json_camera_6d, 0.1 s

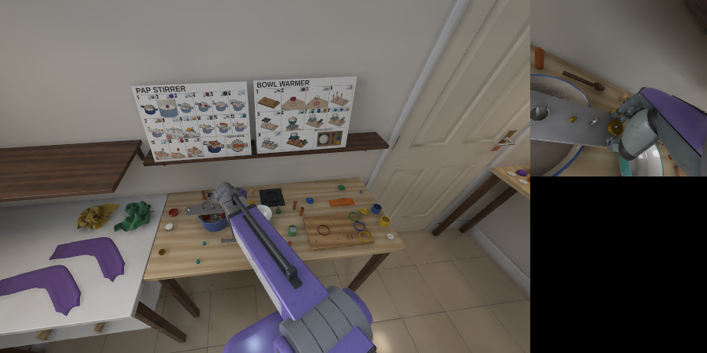R -142 134 999, 1 74 68, 26 -65 71, 30, tips 15 25 122, 24 70 123, 6 70 123, -8 30 76, -18 32 68. Base. Camera 892, 0 -73 -69
{"arm": {"position": [-0.142, 0.134, 0.999], "rotation": [-0.964, -0.174, 0.199, 0.264, -0.652, 0.710], "gripper": 0.030, "thumb": [0.015, 0.025, 0.122], "index": [0.024, 0.070, 0.123], "middle": [0.006, 0.070, 0.123], "ring": [-0.008, 0.030, 0.076], "little": [-0.018, 0.032, 0.068]}, "base": [0.000, 0.000, 0.000]}

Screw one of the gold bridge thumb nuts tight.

{"arm": {"position": [-0.141, 0.134, 0.999], "rotation": [-0.987, 0.108, -0.118, -0.160, -0.674, 0.722], "gripper": 0.030, "thumb": [0.014, 0.025, 0.122], "index": [0.024, 0.070, 0.123], "middle": [0.006, 0.070, 0.123], "ring": [-0.008, 0.031, 0.078], "little": [-0.018, 0.032, 0.070]}, "base": [0.000, 0.000, 0.000]}
